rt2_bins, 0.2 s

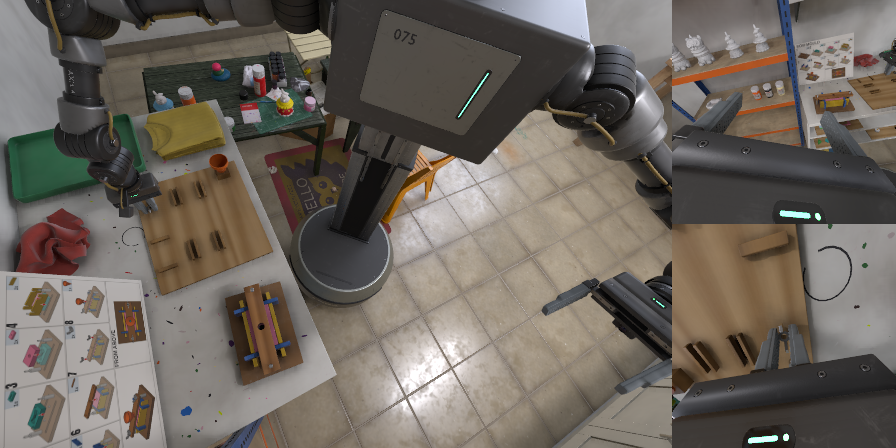R 358 -591 35, 0 0 -100, 70 -71 0, 15. L 464 328 452, 65 -71 -28, -75 -53 -39, 110. Camera 625 -62 862, -45 -1 -89, -30 94 14

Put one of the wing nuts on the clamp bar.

0 135 148 142 128 128 142 240 128 128 128 128 128 128 0
